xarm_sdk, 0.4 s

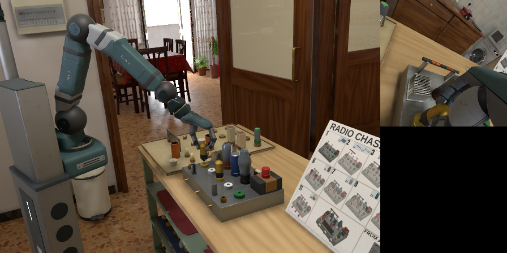R 355 -395 950, 0 0 -100, 57 -82 0, 17, tips 15 31 124, 21 63 125, 4 63 125. Base. Camera -461 -1239 1422, 64 70 -32, 72 -69 -8
arm.set_servo_cartesian([354.8, -395.4, 950.1, 180.0, 0.0, 34.9])
arm.set_gripper_position(153)
arm.move_thumb(15.2, 30.6, 124.1)
arm.move_index(21.1, 62.5, 124.5)
arm.move_middle(3.6, 63.3, 125.0)
base.move(0.0, 0.0, 0.0)

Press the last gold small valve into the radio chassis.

arm.set_servo_cartesian([354.9, -393.5, 946.4, 180.3, 0.4, 35.9])
arm.set_gripper_position(22)
arm.move_thumb(16.1, 52.0, 117.0)
arm.move_index(20.5, 50.4, 120.8)
arm.move_middle(4.3, 54.4, 121.3)
